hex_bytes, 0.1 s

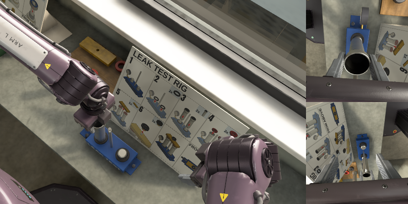R 158 636 161, -26 94 21, -64 0 -77, 75. L -89 795 320, 0 100 0, 61 0 79, 47. Base. Camera 970, 9 89 44, 100 -10 0

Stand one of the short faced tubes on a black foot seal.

80080080080080080051780280280D800800800AA5800800800
